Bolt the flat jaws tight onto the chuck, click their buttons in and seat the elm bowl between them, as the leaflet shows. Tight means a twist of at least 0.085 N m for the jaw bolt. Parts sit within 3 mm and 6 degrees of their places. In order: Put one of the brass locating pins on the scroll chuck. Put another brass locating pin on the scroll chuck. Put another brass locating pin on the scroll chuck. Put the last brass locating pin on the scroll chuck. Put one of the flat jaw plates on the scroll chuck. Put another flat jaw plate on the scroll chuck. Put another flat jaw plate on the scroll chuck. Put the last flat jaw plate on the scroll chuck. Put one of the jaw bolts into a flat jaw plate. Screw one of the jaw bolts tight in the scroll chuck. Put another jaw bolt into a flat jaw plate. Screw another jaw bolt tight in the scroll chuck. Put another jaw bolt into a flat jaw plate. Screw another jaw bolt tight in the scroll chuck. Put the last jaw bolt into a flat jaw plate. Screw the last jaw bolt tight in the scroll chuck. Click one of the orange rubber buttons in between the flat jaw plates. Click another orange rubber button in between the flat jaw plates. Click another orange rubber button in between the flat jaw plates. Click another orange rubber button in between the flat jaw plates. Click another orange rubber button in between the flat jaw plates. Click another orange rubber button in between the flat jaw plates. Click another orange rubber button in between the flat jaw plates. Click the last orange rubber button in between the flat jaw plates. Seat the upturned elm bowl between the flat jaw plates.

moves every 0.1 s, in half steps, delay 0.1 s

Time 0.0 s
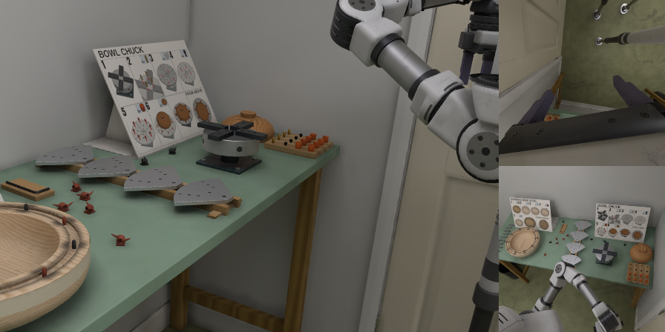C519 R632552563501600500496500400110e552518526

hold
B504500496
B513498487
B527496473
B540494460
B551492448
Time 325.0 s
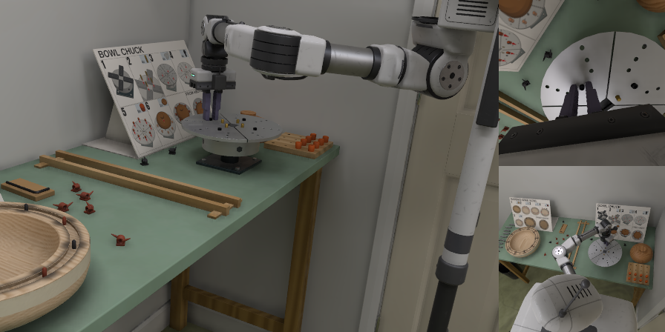C519 R481592603500600497587501549015e514534521

R500500500500450500500
R500500500500404500500e499494503
R500500500500380500500e501484502
R500500500500374500500
R502500499500374500500e502490499
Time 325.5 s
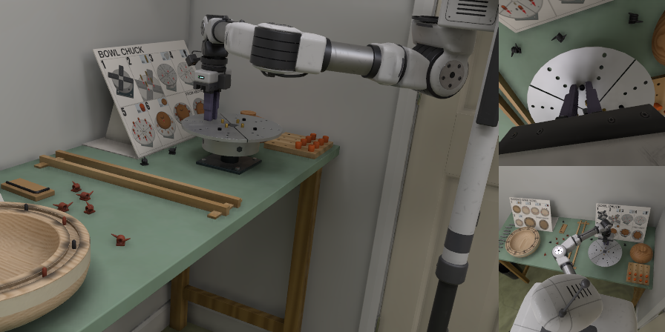C519 R481592603500600497527503596015e514533521

R500500500500374500500
R500500500500374500500e502488499
R500500500500372500500
R500500500499372503500e501486502
R500500500500374500500
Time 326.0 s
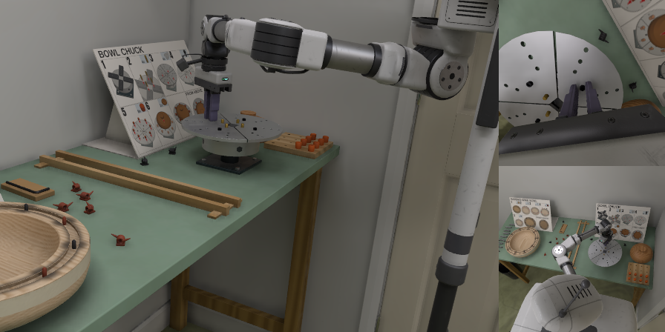C519 R481593603500600497425502566015e514530521

R500500500500374500500e501486502
R500500500500374500500
R500500500501374502500e501486502
R500500500501374502500e503482501
R499500498500374500500
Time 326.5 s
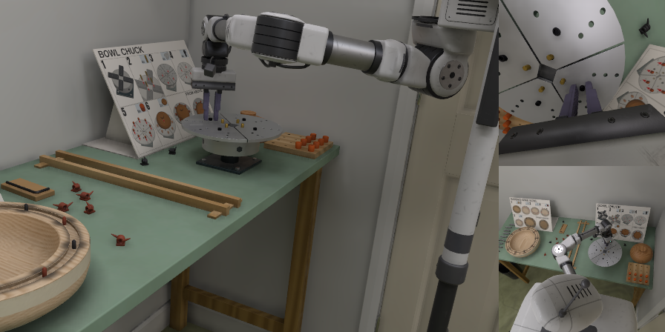C519 R481593603500600497407499462015e515527521

R500500500500374500500e502486504
R500500500500372500500
R500498500501372502500e502482504
R500500500500374500500e504478503
R501500502500374500500
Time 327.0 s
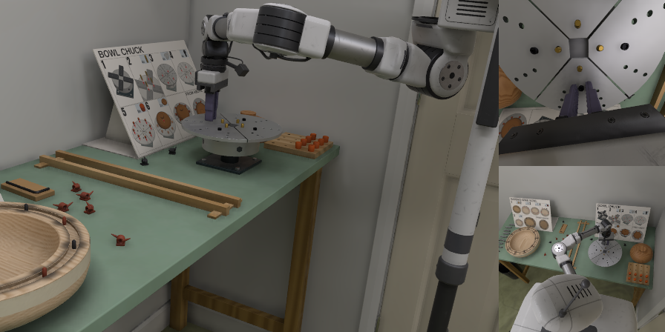C519 R482592603500600497494497400015e515523522

R500500500501374502500e504480503
R500500500501374502500
R500500500501374502500e505476504
R501500502502374499500
R500500500503374501500e506474506
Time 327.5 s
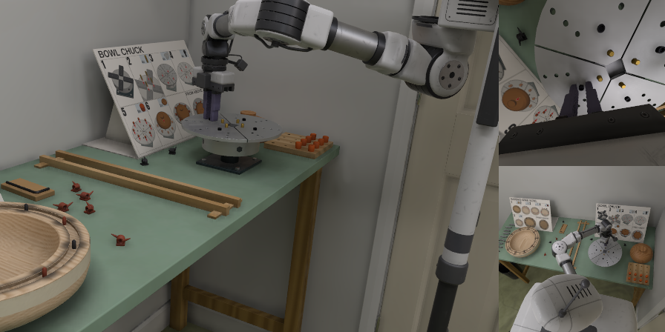C519 R482593603500600497587498450015e516518523

R500498500501382502500
R500498500500422500500
R500500500500468500500
hold
hold
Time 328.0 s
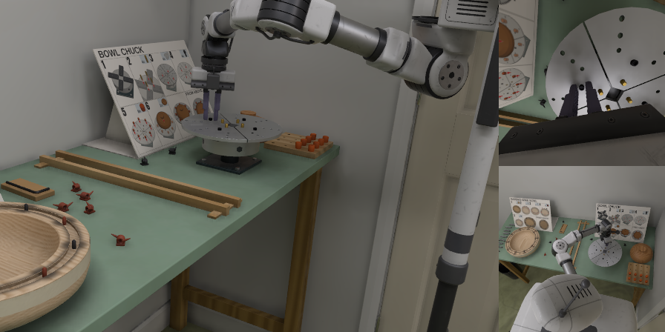C519 R481593603500600497600500505015e517515524

R500500500500502500485
hold
R500500500500500500500
hold
hold
hold
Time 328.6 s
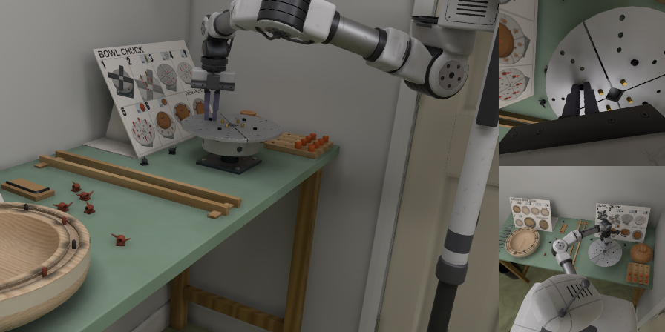C519 R481593603500600497600500505009e517515524

R500500500500508500500
R500500500500550500500e499506498
R500500500499596498500
R500500500499620498500e495520496
R502500499499624498500
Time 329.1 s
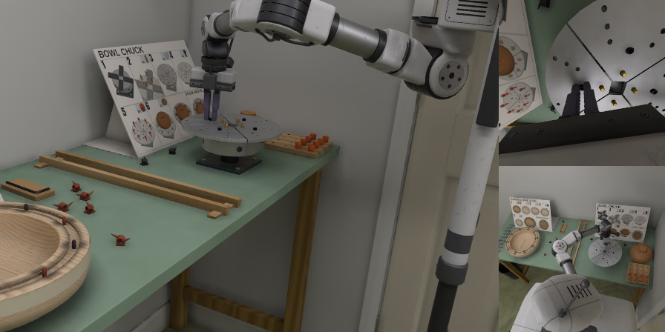C519 R481593603500600497592499462009e516518523

R502500499500626500500e496520493
R502500499499628498500
R502498499499626498500e496518497
R502498499499626498500
R504498498499626498500e498516496
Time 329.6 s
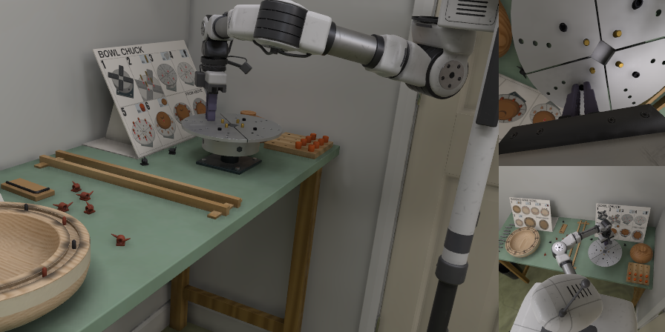C519 R481593603500600497506497400009e515523522

R504498498499626498500
R504498498499626498500e497514499
R503498496497626499500
R503498496497628499500e499510498
R503498496499626498500
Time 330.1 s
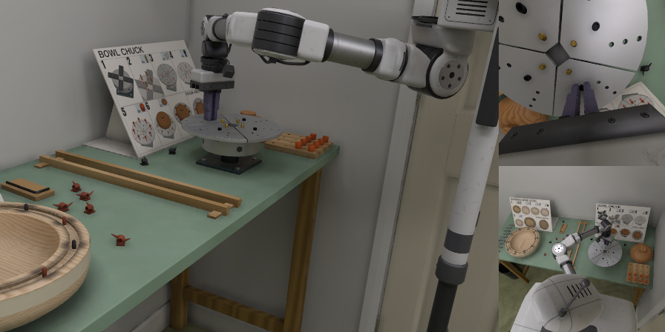C519 R481593604500600497413499451009e515528522

R503498496499626498500e499510498
R501498497499626498500
R501498497497626499500e498510501
R501498497498626501500e501504497
R501498497500626500500
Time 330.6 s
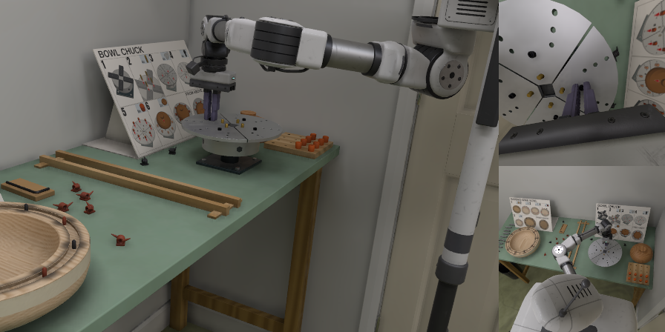C519 R482593604500600497417502556009e514531521

R501498497499626498500e499512498
R501498497499626498500e499510498
R501498497500628500500
R501498497500628500500e501504497
R501498497499626498500
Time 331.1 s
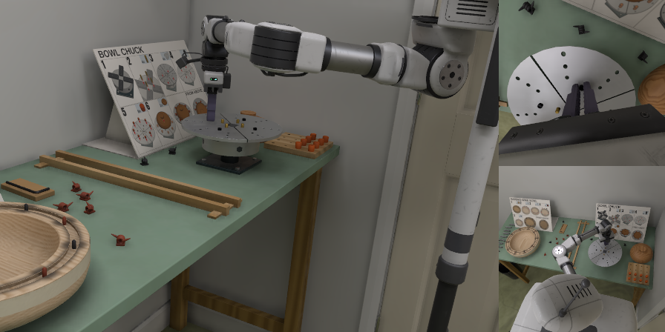C519 R482593604500600497515502599008e514533521

R501498497497626499500e500504500
R501498497500618500500
R501498497500578500500
hold
hold
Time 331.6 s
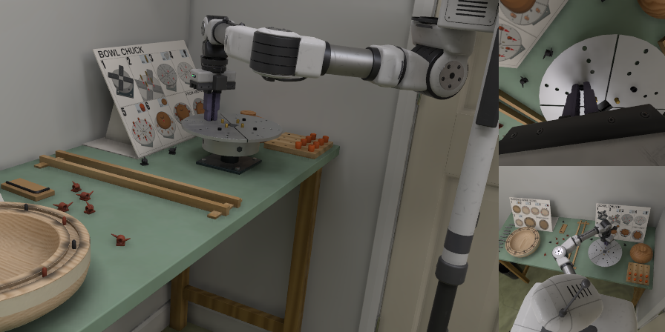C519 R481593603500600498587501550008e514535521

hold
R501498497499500498514
R501498497499500498506
hold
R501498497498498501500
R500498500
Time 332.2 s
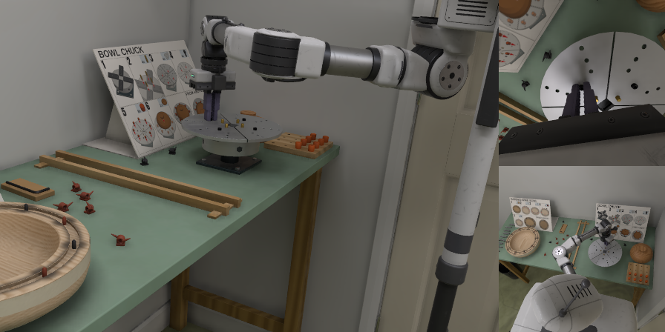C519 R482593603501600497587501549015e514535521

Re499494503
R500502500500472500500
R500500500500426500500e502488499
R500500500500388500500
R498498501501376502500e502488499
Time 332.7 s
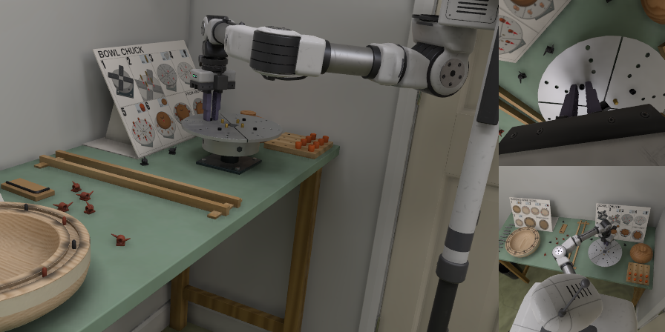C519 R482593603500600497566502575014e514534521

R500500500501374502500
R502500499500374500500e500492500
R502500499500372500500e501488502
R500500500500372500500
R500500500501374502500e502490499
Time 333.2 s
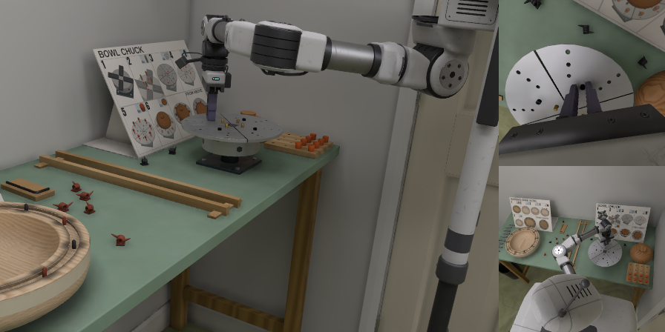C519 R482593603500600497461503592014e514532521

R498498501501374502500
R500500500500374500500e501486502
R501502502500374500500
R500500500500374500500e501486502
R500500500501374502500
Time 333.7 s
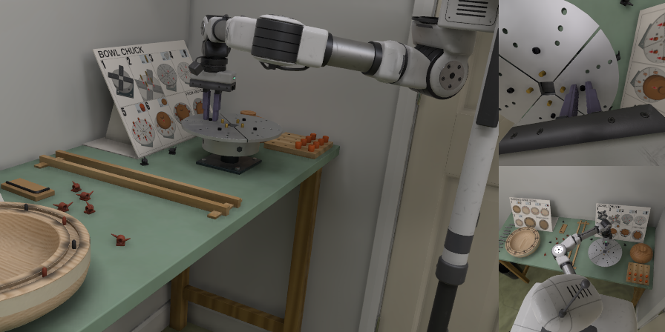C519 R482593603500600497400501506014e515529521

R500498500501372502500e503482501
R500500500500374500500
R500500500500374500500e502482504
R500500500500374500500
R500498500501374502500e502482504
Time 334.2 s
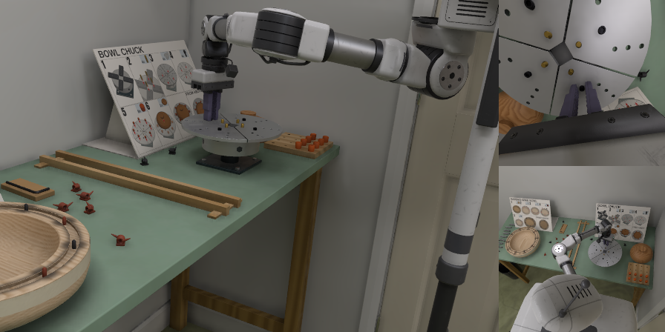C519 R482593603500600497451497413014e515525522

R500500500501374502500e504480503
R500500500500372500500
R500500500502372499500e503480505
R500500500503374501500
R500500500501374502500e505476504
